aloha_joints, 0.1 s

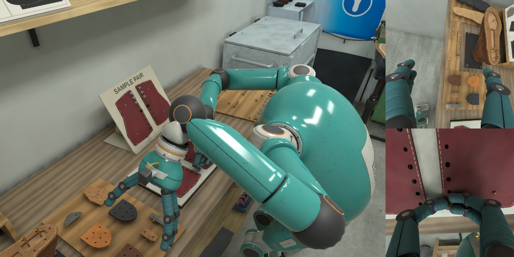R joints 112 13 -73 98 -94 93 25, 325 146 844, -1 0 -100, -11 -99 0, 1, tips 0 -12 130, 12 6 129, -12 7 129. L joints 117 147 -62 119 -94 104 -5, 244 626 1129, 20 54 -82, 98 -7 19, 126, tips 0 75 145, 12 -74 147, -12 -74 147. Torso joints 392. Base. Camera -17 893 1611, 37 -72 -58, -89 -46 0
[2.040, 2.557, -1.085, 2.078, -1.638, 1.816, -0.095, 1.00, 0.000, 0.075, 0.145, 0.012, -0.074, 0.147, -0.012, -0.074, 0.147, 1.963, 0.220, -1.272, 1.709, -1.645, 1.616, 0.434, 0.01, 0.000, -0.012, 0.130, 0.012, 0.006, 0.129, -0.012, 0.007, 0.129, 0.392, 0.000, 0.000, 0.000]

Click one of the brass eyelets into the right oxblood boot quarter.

[2.041, 2.557, -1.084, 2.078, -1.637, 1.816, -0.095, 1.00, 0.000, 0.075, 0.145, 0.012, -0.074, 0.147, -0.012, -0.074, 0.147, 1.961, 0.222, -1.274, 1.711, -1.647, 1.616, 0.434, 0.08, 0.000, -0.016, 0.130, 0.012, 0.011, 0.129, -0.012, 0.014, 0.130, 0.392, 0.000, 0.000, 0.000]
